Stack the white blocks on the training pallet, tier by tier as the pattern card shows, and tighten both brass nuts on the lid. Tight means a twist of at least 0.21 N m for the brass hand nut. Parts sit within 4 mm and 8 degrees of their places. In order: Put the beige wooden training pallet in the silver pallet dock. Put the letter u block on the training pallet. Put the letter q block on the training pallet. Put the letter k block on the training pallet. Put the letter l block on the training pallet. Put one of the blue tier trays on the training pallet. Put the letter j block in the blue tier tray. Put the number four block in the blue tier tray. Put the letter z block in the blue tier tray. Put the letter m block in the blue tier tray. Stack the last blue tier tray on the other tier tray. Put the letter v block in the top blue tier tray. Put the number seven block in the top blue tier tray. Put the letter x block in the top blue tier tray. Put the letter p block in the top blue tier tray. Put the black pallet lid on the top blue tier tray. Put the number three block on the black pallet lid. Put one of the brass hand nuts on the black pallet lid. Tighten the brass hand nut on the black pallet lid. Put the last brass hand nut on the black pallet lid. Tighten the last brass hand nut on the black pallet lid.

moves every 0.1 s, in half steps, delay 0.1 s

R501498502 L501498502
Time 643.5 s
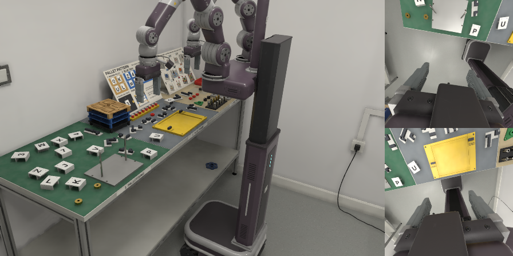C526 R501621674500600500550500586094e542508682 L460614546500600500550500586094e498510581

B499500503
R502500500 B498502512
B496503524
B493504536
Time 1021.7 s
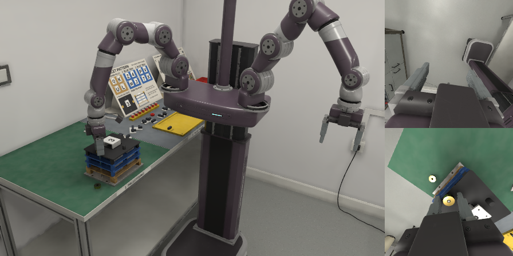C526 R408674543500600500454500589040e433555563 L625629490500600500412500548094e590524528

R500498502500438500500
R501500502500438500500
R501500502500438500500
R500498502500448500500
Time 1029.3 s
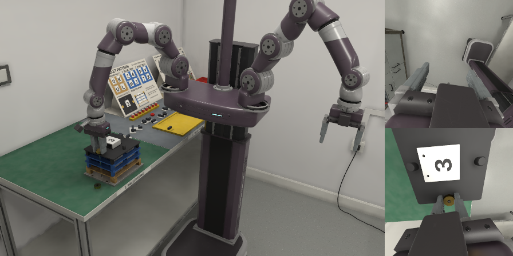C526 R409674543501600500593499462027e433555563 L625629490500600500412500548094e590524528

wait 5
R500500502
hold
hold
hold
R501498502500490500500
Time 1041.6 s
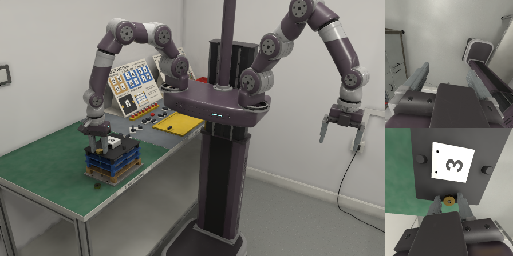C526 R409673543502600501600498496040e433555563 L625629490500600500412500548094e590524528

R502500500500438500500
R502498500498440500500
R500498502498440500500
R500498502500438500500
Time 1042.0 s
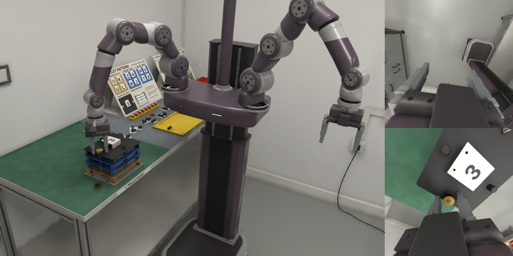C526 R409674543502600501591498541040e433555563 L625629490500600500412500548094e590524528

R500498502500438500500
R500498502500438500500
R499500504498438500500
R500500502498438500500
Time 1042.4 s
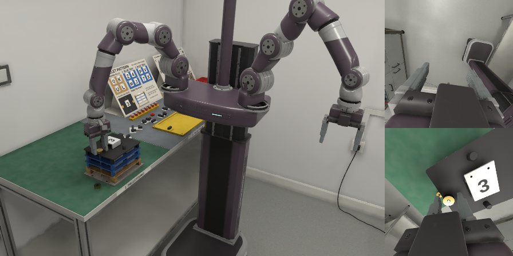C526 R409673543501600502567498574040e433555563 L625629490500600500412500548094e590524528

R500498502500440500500
R500498502500438500500
R500498502500438500500
R500500502500438500500
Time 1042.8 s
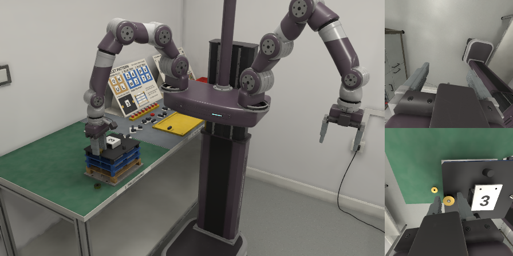C526 R408674543500600501527499596040e433555563 L625629490500600500412500548094e590524528

R500500502500438500500
R500500502498440500500
R500498502498440500500
R501498502500438500500
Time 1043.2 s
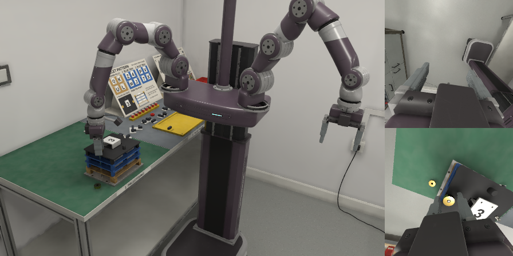C526 R408674543500600501482499598040e433555563 L625629490500600500412500548094e590524528

R501498502500438500500
R500498502500438500500
R500498502500438500500
R500500502500438500500
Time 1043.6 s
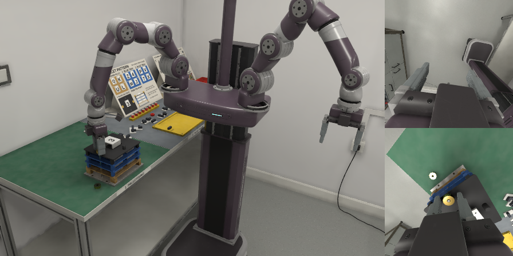C526 R408673543500600501439499579040e433554563 L625629490500600500412500548094e590524528

R500500502500438500500
R500500502498438500500
R500498502498448500500
R500498502500472500500
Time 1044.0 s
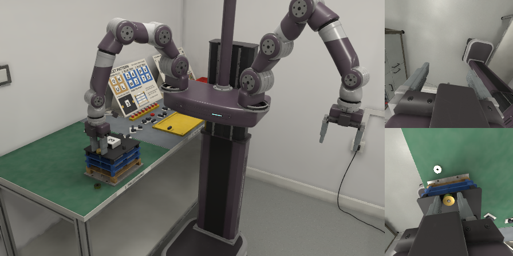C526 R408674543500600500410500544040e433554563 L625629490500600500412500548094e590524528

hold
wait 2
R501498502
hold
hold
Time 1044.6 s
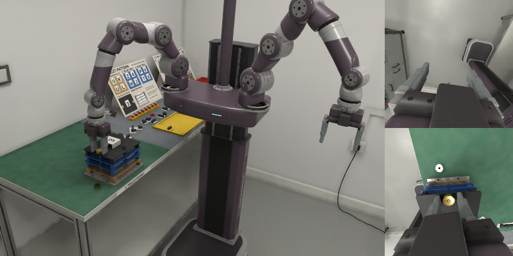C526 R408673543500600500407500537040e433554563 L625629490500600500412500548094e590524528

R500500502500500500493
hold
R500500502500500500493
hold
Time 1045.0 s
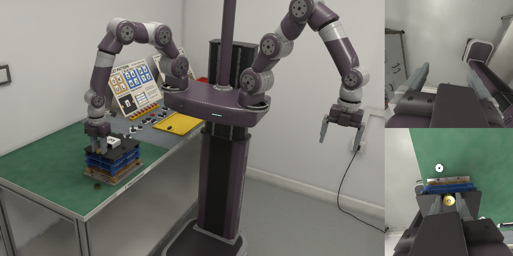C526 R408674543500600500407500537028e433554563 L625629490500600500412500548094e590524528

R499498504500500500493
hold
hold
R500498502
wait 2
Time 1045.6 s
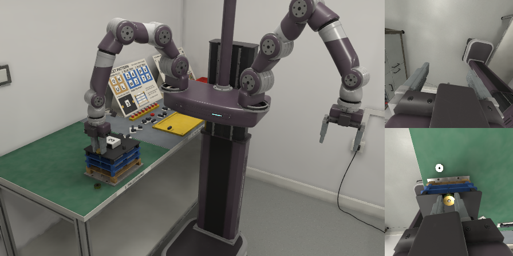C526 R408674543500600500407500537027e433554563 L625629490500600500412500548094e590524528

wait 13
R500498502500512500500
R500498502500542500500
R500498502500566500500
R499498504500576500504
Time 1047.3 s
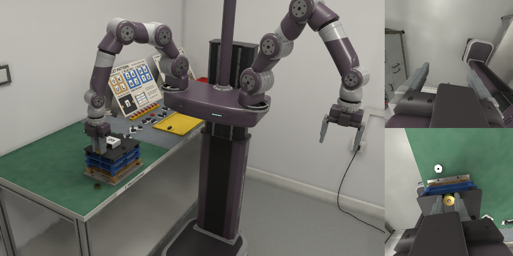C526 R408674543500600500413500550028e433554563 L625629490500600500412500548094e590524528

R501500504500578500500
R499500504500576500504
R499500504502576500504
R500498502502578500500
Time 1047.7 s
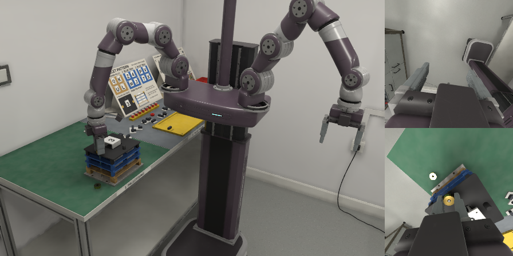C526 R408674543500600501459500591028e433555563 L625629490500600500412500548094e590524528

R499498504500578500504
R499500504500576500500
R499500504502576500504
R501500502502576500500
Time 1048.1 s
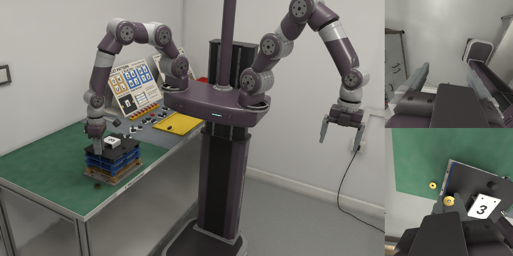C526 R408674543501600501515499599027e433555563 L625629490500600500412500548094e590524528

R501498502500570500500
R500498502500550500504
R500498502502534500500
R500498502502526500500
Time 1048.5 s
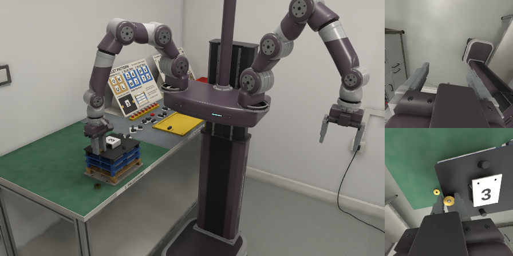C526 R408674543501600501554499584028e433555563 L625629490500600500412500548094e590524528

R500498502500524500500
R500498502500524500504
R500500502500526500500
R500500502500526500500
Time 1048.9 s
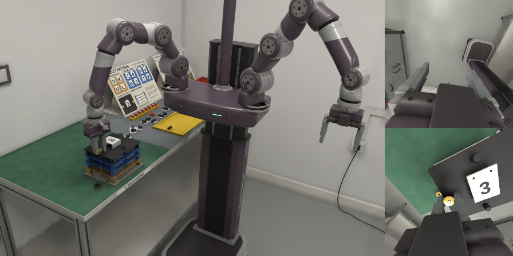C526 R408674543501600502569498572026e433555563 L625629490500600500412500548094e590524528

R500500502500526500504
R501498502500534500500
R501498502500554500500
R500498502500570500504
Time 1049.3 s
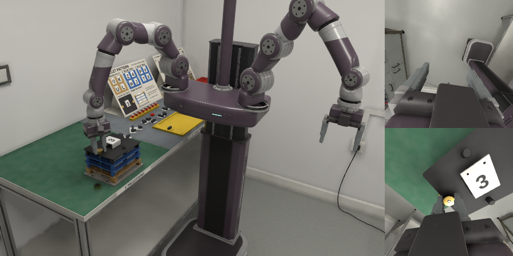C526 R408674543501600501585498552027e433555563 L625629490500600500412500548094e590524528

R500498502500564500500
R500500502500536500504
hold
hold
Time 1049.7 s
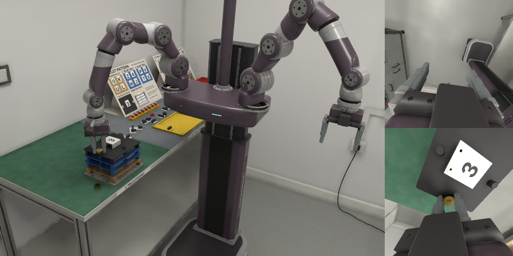C526 R408674543502600501598498518027e433555563 L625629490500600500412500548094e590524528

hold
R500500502500500500504
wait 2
R500500502500498500515
R500500502500498500513
hold
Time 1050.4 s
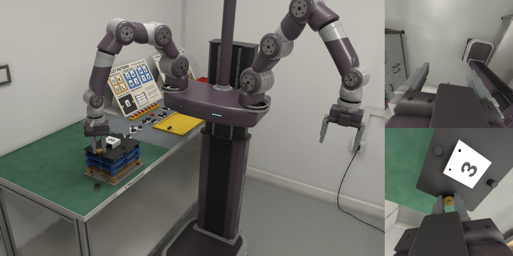C526 R408674543502600501598498518031e433555563 L625629490500600500412500548094e590524528

hold
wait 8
R501500502500500502500
hold
R500500500498502501500
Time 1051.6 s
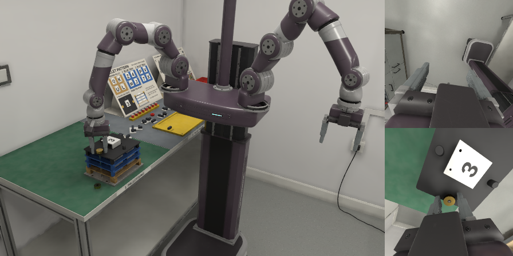C526 R409674543501600501598499519040e433555563 L625629490500600500412500548094e590524528

hold
R500500502500500500460
hold
hold
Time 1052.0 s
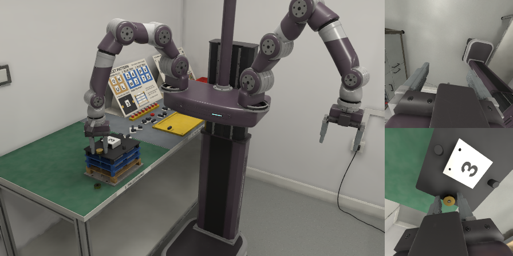C526 R408674543500600500598500518029e433555563 L625629490500600500412500548094e590524528

hold
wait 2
R501498502500502500500
R501498502500506502500
R501498502500506500500
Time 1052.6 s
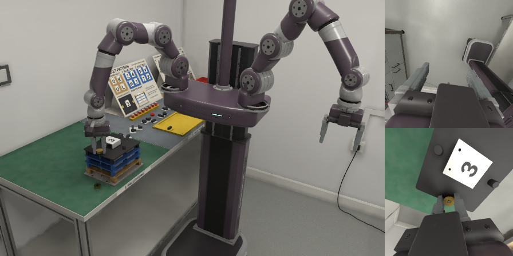C526 R408674543500600500599500517027e433555563 L625629490500600500412500548094e590524528

R501498502500506500500
R501498502500506500500
R501498502500508500500
R501498502500508500500
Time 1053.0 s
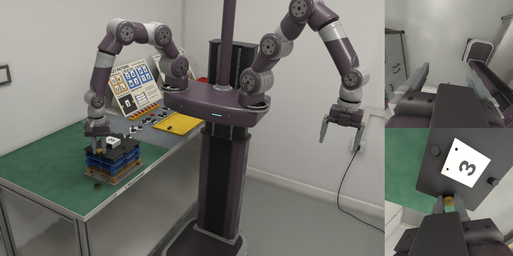C526 R408674543500600500599500512026e433555563 L625629490500600500412500548094e590524528

R501498502500506500500
R501498502500506500500
R499498504498506500500
R499498504498506500500
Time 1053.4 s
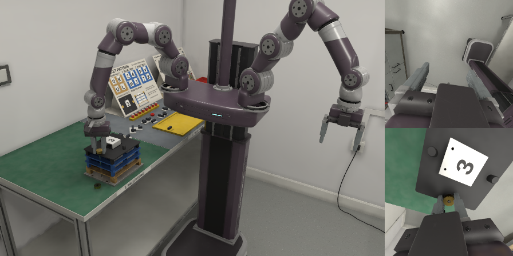C526 R408674543500600500600500507026e433555563 L625629490500600500412500548094e590524528

R499498504500506500500
hold
hold
hold
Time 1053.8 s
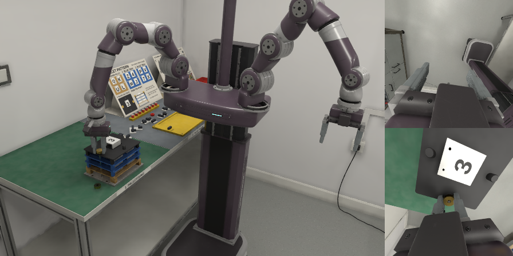C526 R408674543500600500600500503026e433555563 L625629490500600500412500548094e590524528

hold
hold
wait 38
R500498502500502500500
R500498502500506500500
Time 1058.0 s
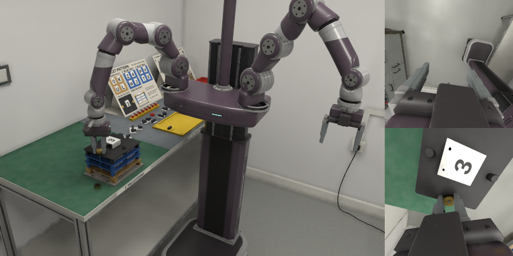C526 R408674543500600500600500503026e433555563 L625629490500600500412500548094e590524528

R500498502500506500500
R500498502500506500500
R500498502500508500500
R500498502500508500500
